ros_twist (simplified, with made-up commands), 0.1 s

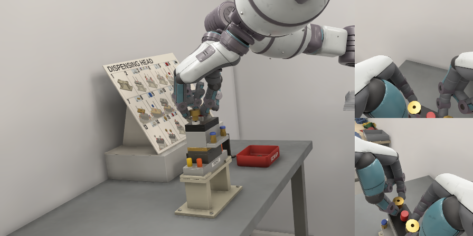R 802 248 233, -33 23 -92, 59 81 -1, 10, tips 21 36 153, 23 78 154, 9 55 92. L 782 317 235, 33 -25 -91, -59 -81 0, 10, tips 21 -37 153, 23 -79 155, 8 -55 93. Camera 199 1113 404, 61 -77 -18, -79 -60 -11

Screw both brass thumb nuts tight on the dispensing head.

right_twist: {linear: {x: -0.007, y: -0.006, z: -0.003}, angular: {x: -0.02, y: 0.01, z: -1.28}}
right_gripper: {position: 0.000}
right_thumb: {thumb_x: -0.002, thumb_y: 0.014, thumb_z: -0.006}
right_index: {index_x: 0.001, index_y: -0.012, index_z: -0.004}
right_middle: {middle_x: 0.000, middle_y: -0.001, middle_z: -0.021}
left_twist: {linear: {x: 0.000, y: 0.004, z: -0.005}, angular: {x: 0.01, y: 0.00, z: -1.28}}
left_gripper: {position: 0.000}
left_thumb: {thumb_x: -0.001, thumb_y: -0.016, thumb_z: -0.001}
left_index: {index_x: -0.001, index_y: 0.017, index_z: -0.006}
left_middle: {middle_x: 0.000, middle_y: -0.001, middle_z: -0.011}
